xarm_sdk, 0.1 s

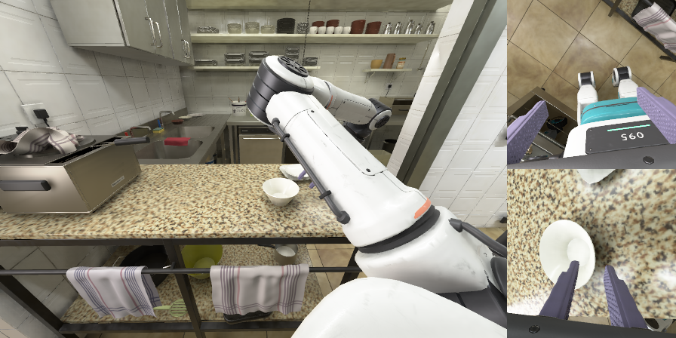R 351 -547 112, 47 15 -87, -82 -29 -49, 36. L 271 71 341, 0 0 -100, 0 -100 0, 128. Camera 134 -64 408, 62 -64 -46, -71 -70 0
right.set_servo_cartesian([350.6, -546.5, 112.2, -150.6, -0.6, -71.1])
right.set_gripper_position(241)
left.set_servo_cartesian([270.8, 71.3, 341.1, 180.0, 0.0, 0.0])
left.set_gripper_position(850)

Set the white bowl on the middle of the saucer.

right.set_servo_cartesian([352.3, -540.9, 104.4, -151.9, 0.1, -70.3])
left.set_servo_cartesian([270.9, 70.7, 341.3, 180.0, 0.0, 0.0])
